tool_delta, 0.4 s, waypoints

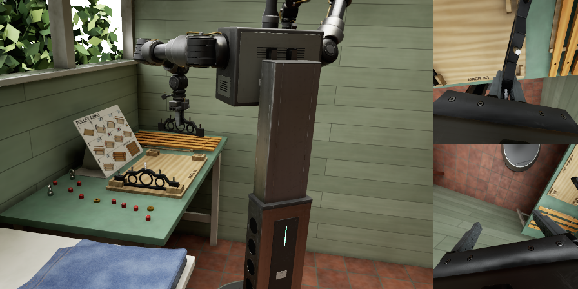R 353 80 1843, 0 100 0, -93 0 -37, 110. L -175 439 1766, 3 100 -2, 53 0 85, 16. Base. Camera 642, 1 30 96, 100 -3 0

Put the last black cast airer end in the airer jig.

R503498500500500500500 L510506515500500493484 B500500500
